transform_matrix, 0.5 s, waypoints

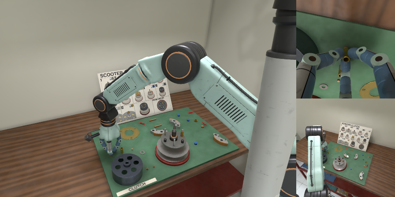R 468 342 46, 0 0 -100, 95 -32 0, 8, tips 0 -11 147, 11 7 147, -10 6 147. Base. Camera -172 471 654, 79 -38 -48, -42 -91 1
matrix: 0.316 0.949 0.001 0.468 0.949 -0.316 0.001 0.342 0.001 0.000 -1.000 0.046; gripper: 0.008; thumb: 0.000 -0.011 0.147; index: 0.011 0.007 0.147; middle: -0.010 0.006 0.147
base: 0.000 0.000 0.000

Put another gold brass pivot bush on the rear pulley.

matrix: 0.316 0.949 0.001 0.456 0.949 -0.316 0.001 0.287 0.001 0.000 -1.000 0.116; gripper: 0.000; thumb: 0.000 -0.006 0.144; index: 0.005 0.002 0.143; middle: -0.003 0.002 0.143
